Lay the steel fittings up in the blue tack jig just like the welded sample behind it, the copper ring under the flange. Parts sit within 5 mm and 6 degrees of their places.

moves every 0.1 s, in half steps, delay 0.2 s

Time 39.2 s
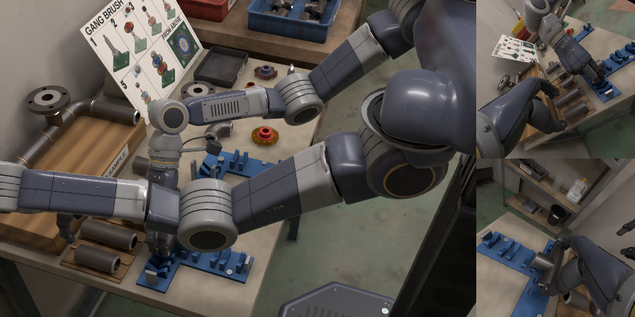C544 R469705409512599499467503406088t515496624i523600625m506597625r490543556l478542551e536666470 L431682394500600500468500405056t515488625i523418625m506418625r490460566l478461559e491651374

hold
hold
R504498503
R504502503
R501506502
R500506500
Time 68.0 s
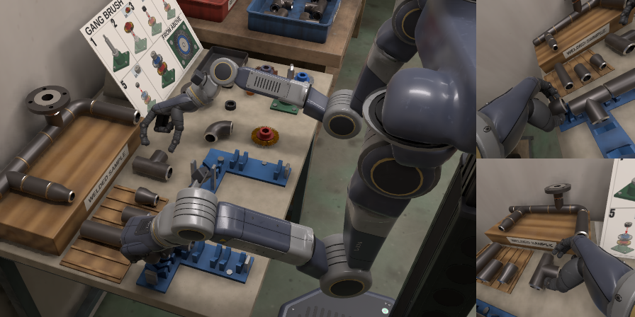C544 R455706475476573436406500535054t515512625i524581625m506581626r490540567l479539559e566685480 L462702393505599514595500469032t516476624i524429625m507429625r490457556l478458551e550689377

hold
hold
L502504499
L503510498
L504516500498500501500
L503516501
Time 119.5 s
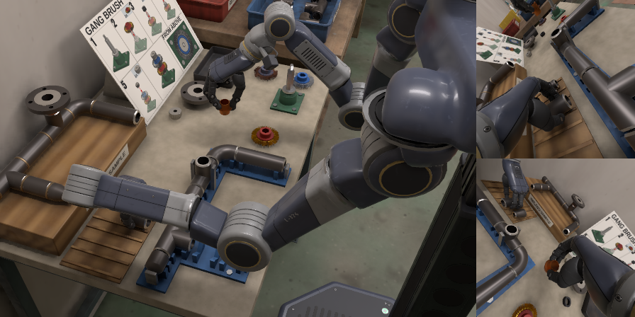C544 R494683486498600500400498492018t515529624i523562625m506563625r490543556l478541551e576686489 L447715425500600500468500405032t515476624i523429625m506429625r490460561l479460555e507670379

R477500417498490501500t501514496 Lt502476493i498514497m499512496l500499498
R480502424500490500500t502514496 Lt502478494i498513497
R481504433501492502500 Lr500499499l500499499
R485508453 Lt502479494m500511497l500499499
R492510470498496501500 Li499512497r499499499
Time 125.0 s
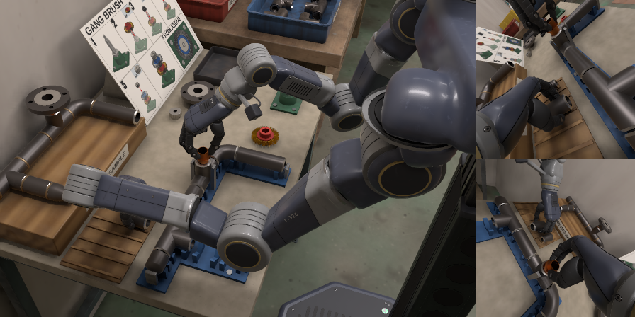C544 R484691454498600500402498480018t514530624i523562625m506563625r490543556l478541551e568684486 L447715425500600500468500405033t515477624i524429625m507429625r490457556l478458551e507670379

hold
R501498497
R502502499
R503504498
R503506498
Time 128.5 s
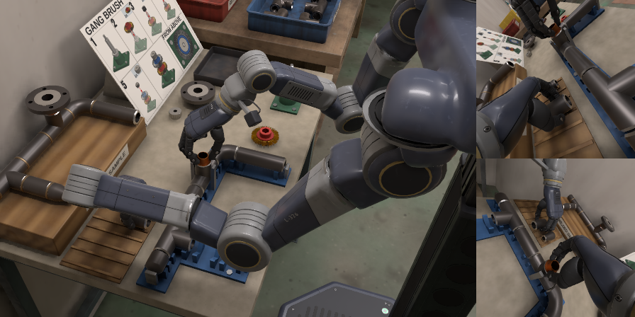C544 R483695453498600500402498480022t514527624i524563625m507565624r490543556l478541551e570685485 L447715425500600500468500405032t515476624i524429625m506429625r490457556l478458551e507670379

Rt501495500i500507500m500508501r500500503l500499504
Rm500508501r500499504l500499503
Rm499503500r500499503l501499506
R503496501i500502500r500497504l501499504
R503486501m500499500r500498504l501499504 L503492501
R502476499t500498500i500502500m500501500e484492513 L503486501
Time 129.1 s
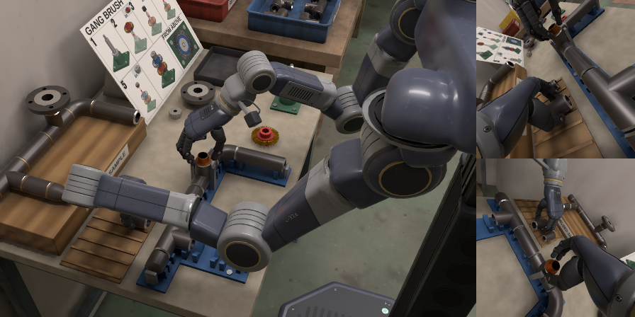C544 R484695453498600500402498480035t515522624i524570625m506573625r490542560l478540556e571685485 L447715425500600500468500405032t515476624i524429625m506429625r490457556l478458551e507670379

R503468501r500500502 L503478501t501475493
R503466505t500496500i500504500m500503500r500500502l500500501 L504472500
R504470519r500500502 L510458497499498498500
R502476536t500495500i500505500m500504500 L513446495
R500480562500498500500t500495500i500505500m500504500 L517444493500500500500
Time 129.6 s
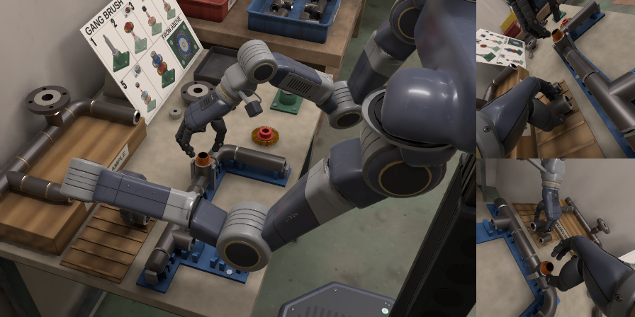C544 R484689454498600500402498480040t515519624i524574625m506575625r490540565l479539559e567683487 L448710425500600500468500405033t514477624i524429625m506429625r490457556l478458551e507670379

R499484581499496498500m500504500 L523452487
R501486589499496498500t500494500i500506500m500506500 L533462481
R504486589t500496500i500503500m500504500 L543472478t503476493i499512497m500511496
R504488589500498500500t500492500i500507500m500507500 L555484472
R500494587500496500500t500497500i500503500m500503500 L566492466
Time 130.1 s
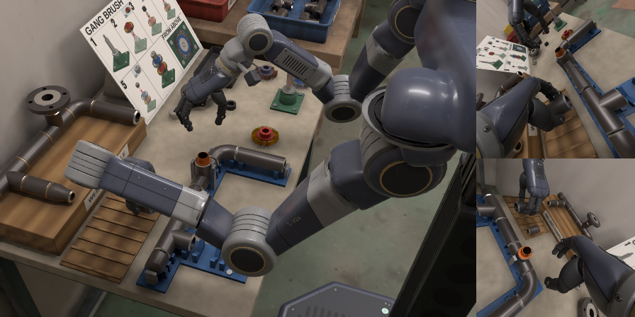C544 R483684473499600500403499478055t515512624i524582625m506582625r490540566l479539560e567682492 L454698422500600500469500405033t514477624i524430625m506429625r490457556l478458551e509672377

R498500586t500492500i500508500m500508500 L569496464
R496502587502498499500t500497500i500503500m500503500 L568498462
R494508588502498499500t500492500i500508500m500508500 L570498461
R491512587500498500500t500497500i500502500m500502500 L570498461e551524465
R490516588500498500500t500492500i500508500m500508500 L567500465e549518448
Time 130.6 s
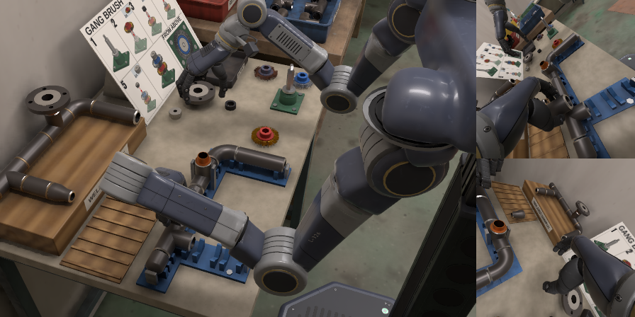C544 R482684497500600500403500475070t515504624i524589625m506589625r490540566l479539560e567680499 L471696412500600500469500405033t514477624i524429625m507429625r490457556l478458551e522681373

R487520587t500497500i500503500m500503500 L562504468e546514451
R488522585500498500500t501492500i500508500m500509500 L546508476
R488524582t501497500i500503500m500503500 L531512485e528508489
R488524585501498502500t500493499i500507500m500508500 L518518492
R487524580t500497500i500503500m500504500 L512522493
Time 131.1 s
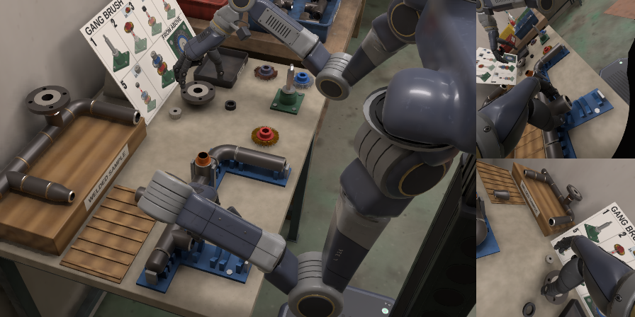C544 R479689521500600499404500473090t515495624i524599625m506599625r490540566l479539560e565676506 L486698404500600500469500405033t514477624i524430625m507429625r490457556l478458551e536686364

R490524560t500495499i500504499m500505500 L506524494
R494528538 L503526496
R497532523i500504499m500502500 L500526496
R497534515 L500522496
R496530509t500499500 L501512497
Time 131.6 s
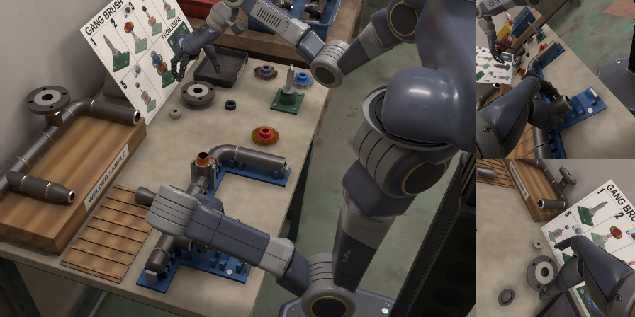C544 R476697538500600499404500472096t515489623i524601626m507605625r490540566l479539560e563671512 L488705403500600500469500405033t514477624i524430625m507429625r490457556l478458551e542687364

R497524504
R500512500e503498505
hold
hold
hold
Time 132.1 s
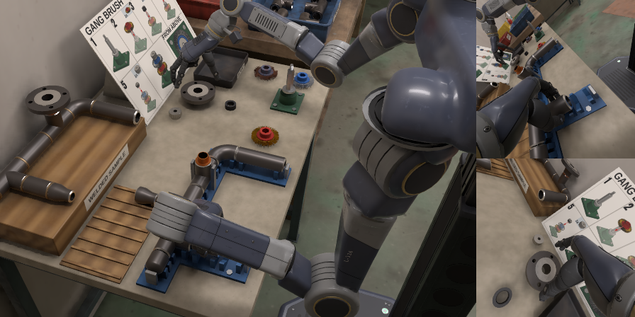C544 R475703540500600500404500472096t515488623i524606624m507606626r490540566l479539560e563671512 L488708403500600500469500405033t514477624i524430625m507429625r490457556l478458551e543688365

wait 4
R501498497
Lt504476493
hold
hold
Rt500499500i500502500m500501500
Rt500494497i499508496m499505497r500500506l500500501
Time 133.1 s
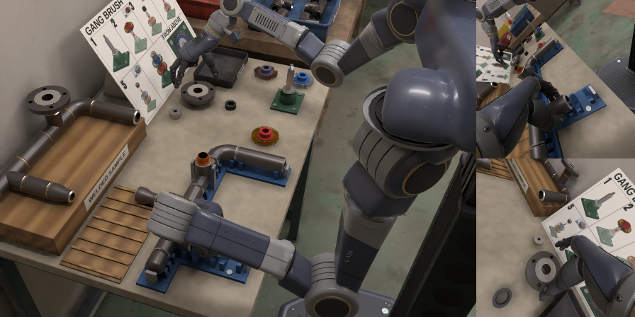C544 R475703540500600500404500472096t515488623i524606624m507606626r490540566l479539560e563671513 L488707403500600500469500405033t515477624i524429625m507429625r490457556l478458551e543688365

Rt500485492i498516490m499511493r498509529l501500515
Rt502480487i497521485m498519487r495545548l497521540
Rt501482486m498519486r495580534l492562538
Rt498491491i499510490r497574512l489583508
Rt498496495i500504496m499506495r502544493l493564485
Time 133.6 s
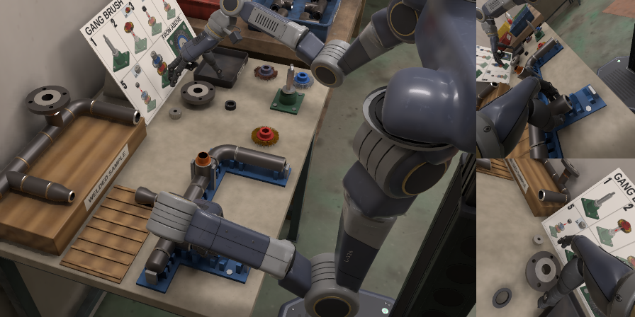C544 R475703540500600500404500472096t516474616i522620616m505617619r488549597l479539579e563671513 L488707403500600500469500405033t516477624i524429625m507429625r490457556l478458551e543688365

Rm500502498r503515493l498529481
Rr502510494l501508491
R503502498500498500500t500504504i500495504m500495504r501500502l503497503 L502500499t502475492m499511497
R503508498r500499503l502496504 L500504500501498502500
R504514495t500512509i500488509m500488509r500489509l502491510 L498506501
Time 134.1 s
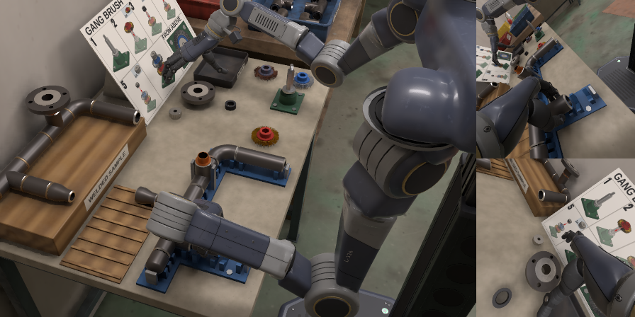C544 R475703540500600500404500472096t515464606i521630607m504630608r487626607l469624585e563671513 L488707403500600500469500405033t516477624i524429625m507429625r490457556l478458551e543688365

R504516495t501508507i500499500m500500499r500496503l501497503 L498506501
R503518496t501507504i500497501m500499500r500497502l501498502 L500506500
R502518499t500499500i500497503m500496504r500495503l500497503 L500506500
R503518498t500504502i500492507m500490508r500495503
R503516498t500506504i500492507m500491507r500496503l500496504
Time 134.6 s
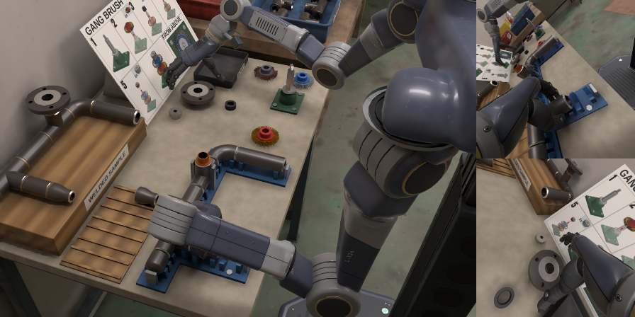C544 R475707539500600500404500471096t515475616i521622612m504624613r487621613l472617592e564672512 L487709403500600500469500405032t515476624i524429625m506429625r490457556l478458551e544688365

R501516497t500507504i500495504r500496503l500495504
R499514498t500504502i500498501m500499500
R502510499t500508502i500492503m500495502
Rt500498499i500498501m500499501
Rt500502500i500496501m500499500
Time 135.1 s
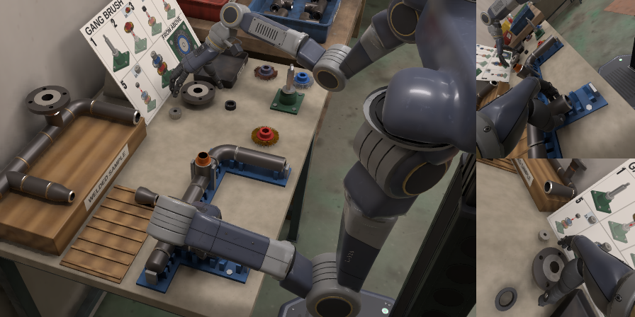C544 R475712539500600500404500471096t515481620i521614620m504614621r487614618l472610598e564673511 L487710403500600500469500405033t515476624i524429625m506429625r490457556l478458551e544688365

Rt500513503i500492502m500496501
Rt500499500i500502499m500501500
hold
Rt500491498
Rt500496499m500501500
